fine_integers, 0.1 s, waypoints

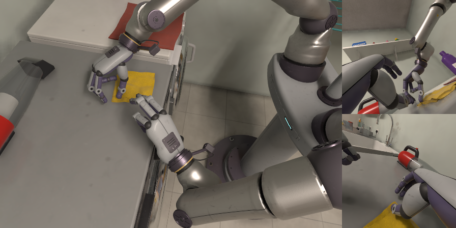R 721 13 25, 8 33 -94, 91 36 21, 29, tips 17 29 137, 25 75 138, 5 75 137, -11 30 88. L 629 108 77, 58 -76 -31, -23 21 -95, 60, tips 16 -13 137, 26 -90 138, 5 -90 138, -11 -31 88. Camera 607 453 574, -9 -55 -83, -100 8 5
72145,1270,2473,-16343,-24952,-4983,2949,1660,2862,13656,2457,7457,13759,550,7467,13747,-1087,3043,8818,62860,10752,7685,-7881,21535,-15920,5998,1646,-1318,13687,2598,-8955,13796,550,-8977,13756,-1088,-3052,8777

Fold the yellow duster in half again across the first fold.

72140,1179,1973,-16346,-24944,-5000,3021,1639,2837,13661,2440,7475,13762,550,7487,13737,-1091,3047,8832,62860,10747,7689,-7879,21535,-15919,5938,1660,-1407,13688,2614,-8970,13798,550,-8964,13829,-1089,-3055,8791
